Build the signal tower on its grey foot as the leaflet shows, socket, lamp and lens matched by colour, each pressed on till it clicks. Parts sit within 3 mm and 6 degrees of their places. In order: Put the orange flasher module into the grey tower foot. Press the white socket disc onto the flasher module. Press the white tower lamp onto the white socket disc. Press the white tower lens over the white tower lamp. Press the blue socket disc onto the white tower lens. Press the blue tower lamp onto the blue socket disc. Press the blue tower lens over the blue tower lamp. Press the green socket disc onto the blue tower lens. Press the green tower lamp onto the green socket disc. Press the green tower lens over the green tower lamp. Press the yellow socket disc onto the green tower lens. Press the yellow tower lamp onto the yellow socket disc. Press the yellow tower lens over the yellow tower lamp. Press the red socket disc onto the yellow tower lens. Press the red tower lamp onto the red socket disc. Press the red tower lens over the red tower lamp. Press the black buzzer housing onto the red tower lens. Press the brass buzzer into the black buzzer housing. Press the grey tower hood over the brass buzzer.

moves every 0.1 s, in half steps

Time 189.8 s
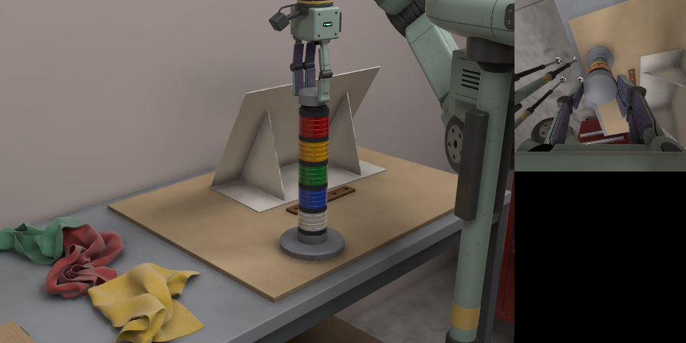C521 R524572545500600500454500589054e581546606

R501514498
R500518500
R500518500
R500516500
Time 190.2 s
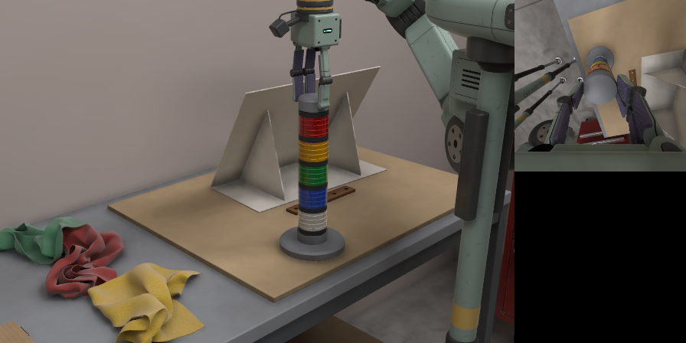C521 R524575545500600500454500589054e581547607

R499518502
R499518502
hold
R499506502
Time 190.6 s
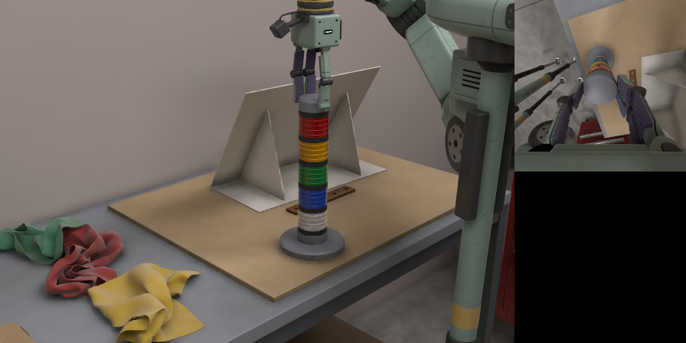C521 R524575545500600500454500589054e581547607

R499498502
R500496500
hold
hold
